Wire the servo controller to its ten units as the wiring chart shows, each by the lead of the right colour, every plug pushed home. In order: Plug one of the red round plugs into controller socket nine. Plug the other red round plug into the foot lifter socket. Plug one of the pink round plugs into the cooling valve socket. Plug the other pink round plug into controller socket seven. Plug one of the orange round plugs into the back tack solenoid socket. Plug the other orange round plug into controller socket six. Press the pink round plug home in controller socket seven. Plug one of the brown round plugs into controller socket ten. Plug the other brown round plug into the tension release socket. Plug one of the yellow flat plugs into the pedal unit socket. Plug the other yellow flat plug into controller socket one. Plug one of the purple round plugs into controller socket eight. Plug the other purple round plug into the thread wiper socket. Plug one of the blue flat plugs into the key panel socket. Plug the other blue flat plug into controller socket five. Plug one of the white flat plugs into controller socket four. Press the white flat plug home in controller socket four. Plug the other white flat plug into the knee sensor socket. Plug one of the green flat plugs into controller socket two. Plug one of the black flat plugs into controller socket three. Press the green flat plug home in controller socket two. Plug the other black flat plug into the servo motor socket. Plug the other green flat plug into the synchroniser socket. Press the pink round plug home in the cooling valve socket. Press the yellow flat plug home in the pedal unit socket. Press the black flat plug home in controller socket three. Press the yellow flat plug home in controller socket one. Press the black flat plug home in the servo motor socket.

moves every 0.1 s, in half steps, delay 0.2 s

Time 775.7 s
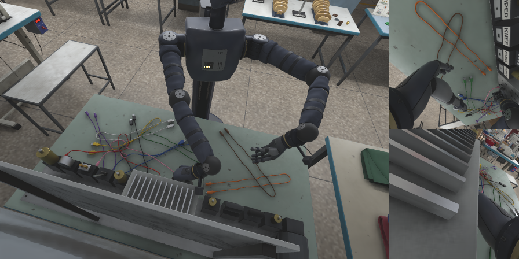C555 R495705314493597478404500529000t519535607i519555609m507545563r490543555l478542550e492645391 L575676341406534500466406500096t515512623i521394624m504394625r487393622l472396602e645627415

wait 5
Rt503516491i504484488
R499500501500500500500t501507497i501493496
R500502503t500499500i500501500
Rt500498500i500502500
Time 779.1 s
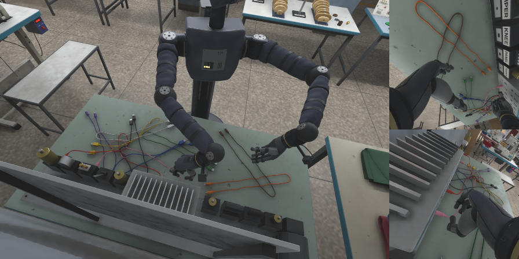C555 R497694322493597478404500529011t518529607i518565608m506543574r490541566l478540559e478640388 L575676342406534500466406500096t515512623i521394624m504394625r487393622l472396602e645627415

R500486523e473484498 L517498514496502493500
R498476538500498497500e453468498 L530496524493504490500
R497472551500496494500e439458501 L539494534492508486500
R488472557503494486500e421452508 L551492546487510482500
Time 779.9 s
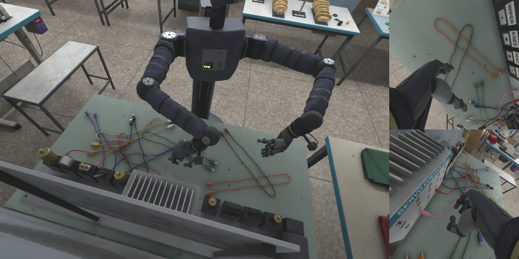C555 R495686336506598479403511523011t518529607i518565608m506543574r490541566l478540559e454628391 L589675353414550503450414514096t515512623i521394624m504394625r487393622l472396602e657622429

R479488530506484469500 L565492554485512476500
R477490528506484469500 L562494557486512477500
R474492528506486469500 L558494555486512477500
R473492530506486469500 L559494554485512476500
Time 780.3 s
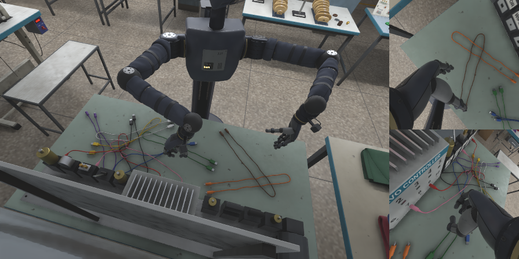C555 R491684344530594485406532512011t518529607i518565608m506543574r490541566l478540559e437625399 L603674365424565503438426528096t515512623i521394624m504394625r487393622l472396602e665622444

R473492530504486470500 L562494554485510476500
R473492530504486470500 L563494556486510477500
R476492530503484469500 L563494558487512476500
R476492527503484469500 L563494558486512474500
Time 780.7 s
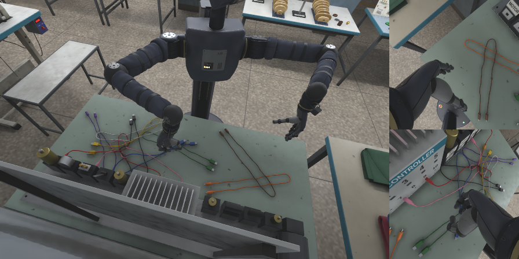C555 R486682350552585492415552505011t518529607i518565608m506543574r490541566l478540559e423627408 L617673377437577500429442541096t515512623i521394624m504394625r487393622l472396602e670626460

R474494528504486470500 L562496557486512477500
R474494528504486470500 L563496556486512477500
R477494528506484469500 L563494556486512477500
R477494528506484469500 L563494556485510476500
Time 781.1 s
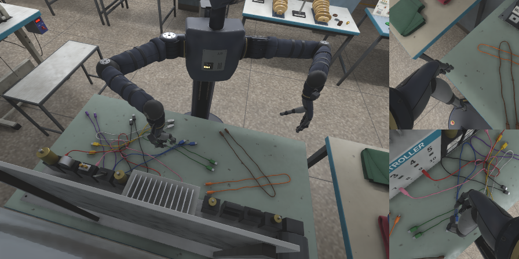C555 R482680356570572501428570498011t518529607i518565608m506543574r490541566l478540559e413630419 L631673389451587497425460553096t515512623i521394624m504394625r487393622l472396602e672632479

R476492527504486470500 L563494556485510476500e481544592
R477494528504486470500 L560494556486512477500
R480494528504486470500 L559496554486512477500
R480498525504486473500 L556498551487510479500
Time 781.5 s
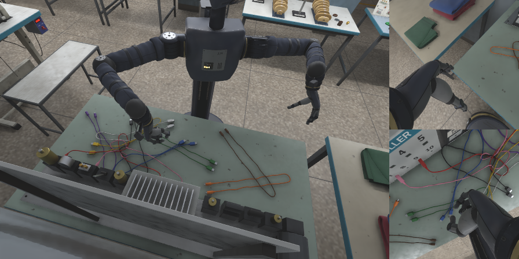C555 R477677363583554512446584493011t518529607i518565608m506543574r490541566l478540559e406633428 L645671401467594489424480562096t515512623i521394624m504394625r487393622l472396602e668641499

R483496520502488479500 L548496543489508483500
R487498515502492484500 L535498533493506487500
R493500510503496489500 L524498521494504491500
R496500504501498493500 L514500511497502494500
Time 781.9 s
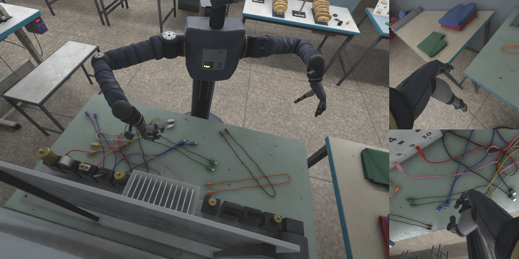C555 R474676368590538521463592491011t518529607i518565608m506543574r490541566l478540559e403634434 L657671411479596483427497569096t515512623i521394624m504394625r487393622l472396602e661647514

hold
hold
R500500500
hold
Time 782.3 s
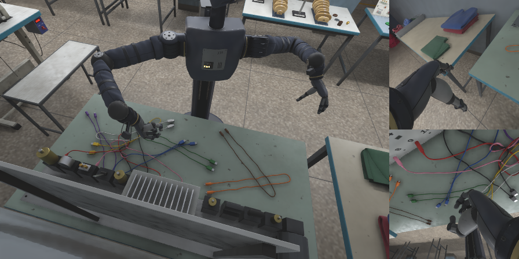C555 R473676369591534522467594491011t518529607i518565608m506543574r490541566l478540559e403635434 L659671413482597482428500570096t515512623i521394624m504394625r487393622l472396602e659648517

Li499500500m500504500
Li498500500m500524497r500516501l500505502
Li496500500m501550480r500544493l502529507
Li495500500m502554456r502561465l506557491
Lm502532458r503546448l507557463
Lm501511476r502517459l504530455
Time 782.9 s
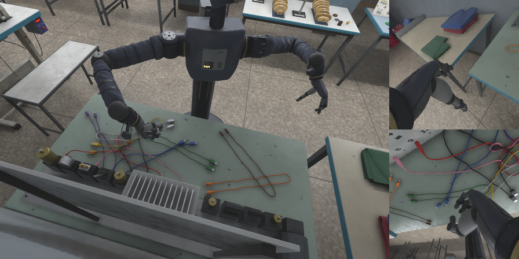C555 R473676369591534522467594491011t518529607i518565608m506543574r490541566l478540559e403635434 L659671413482597482428500570082t515512623i518395624m505436613r487428618l473417609e660648516

Lm500502493r501503483l500506469
Lm500501495r500500497l500500491
Lr500500496l501500496
B500500497
